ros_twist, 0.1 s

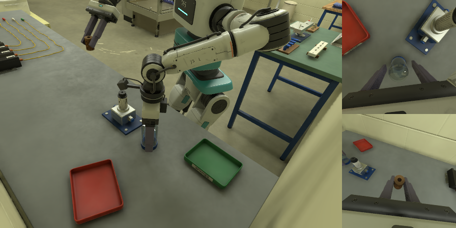R 563 17 1048, 54 47 -69, 66 -76 0, 32. L 427 446 888, 0 0 -100, -35 -94 0, 90. Base. Camera 589 918 1417, -33 -69 -64, -93 36 10

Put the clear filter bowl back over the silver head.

right_twist: {linear: {x: 0.000, y: 0.000, z: 0.000}, angular: {x: 0.00, y: 0.00, z: 0.00}}
right_gripper: {position: 0.028}
left_twist: {linear: {x: 0.001, y: 0.000, z: -0.009}, angular: {x: 0.00, y: 0.00, z: 0.00}}
left_gripper: {position: 0.050}
cmd_vel: {linear: {x: 0.000, y: 0.000}, angular: {z: 0.00}}
